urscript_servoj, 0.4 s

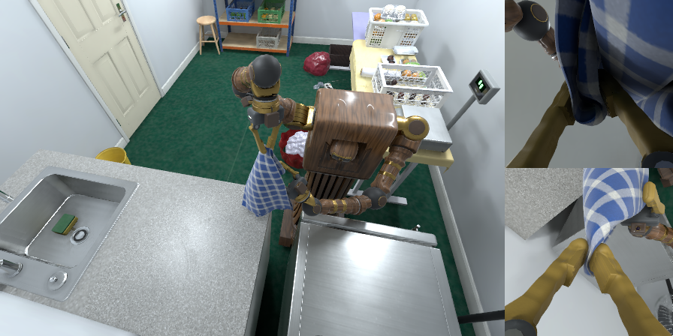R joints 152 40 70 71 -57 -110 -5, 435 -298 1305, 25 6 -97, -59 80 -10, 5. L joints 56 -14 121 70 -4 -43 -98, 386 -266 1156, -23 -69 69, 87 -46 -17, 12. Torso joints 332. Camera 876 -213 1796, -58 -17 -79, -23 97 -4
servoj([2.6490, 0.7036, 1.2291, 1.2413, -1.0005, -1.9268, -0.0822]) # right
rq_move(243) # right
servoj([0.9844, -0.2508, 2.1082, 1.2197, -0.0627, -0.7563, -1.7033]) # left
rq_move(225) # left
set_torso([0.332])

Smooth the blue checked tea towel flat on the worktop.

servoj([2.6492, 0.7031, 1.2292, 1.2404, -1.0003, -1.9274, -0.0825]) # right
rq_move(236) # right
servoj([0.9849, -0.2458, 2.1089, 1.2280, -0.0718, -0.7543, -1.7177]) # left
rq_move(247) # left
